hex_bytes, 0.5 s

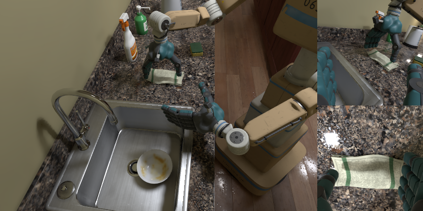R -35 712 822, -1 100 -1, -98 -1 20, 138, tips 0 -84 180, 43 80 184, 14 80 184, -14 80 184, -43 80 184. L 62 661 566, -57 11 81, 78 -23 58, 156, tips 0 97 180, 43 -93 183, 14 -93 183, -14 -93 183, -43 -93 183. Camera 1650, -6 77 64, 100 8 0

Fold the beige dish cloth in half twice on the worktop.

84F83D8567F27ED7FF4B3800878804800774801800774801800774801800774801800800800800800800000800800800800800800800800800800800800800800800
